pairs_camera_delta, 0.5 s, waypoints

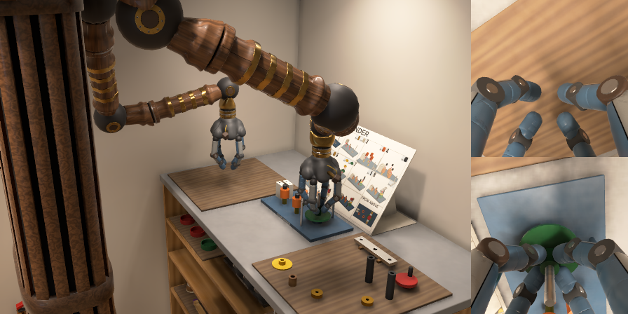R 267 161 1670, 1 93 36, -88 -17 45, 18, tips 0 -19 178, 19 0 178, 0 19 177, -19 0 178. L -26 23 1925, 1 93 36, -75 24 -61, 33, tips 0 26 178, 27 0 179, 0 -26 178, -27 0 179. Base. Camera 826, -1 -93 -36

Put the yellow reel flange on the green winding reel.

R: position x=+0 y=-18 z=-8 rotation rx=+0.1 ry=+0.0 rz=+0.1 grip=+19 thumb thumb_x=+0 thumb_y=-9 thumb_z=+1 index index_x=+9 index_y=+0 index_z=+1 middle middle_x=+0 middle_y=+10 middle_z=+1 ring ring_x=-9 ring_y=+0 ring_z=+1 | L: position x=+1 y=+0 z=+0 thumb thumb_x=+0 thumb_y=+0 thumb_z=+0 index index_x=+0 index_y=+0 index_z=+1 middle middle_x=+0 middle_y=+0 middle_z=+0 ring ring_x=+1 ring_y=+0 ring_z=+0 | base forward=+0 left=+0 turn_left=+0.0
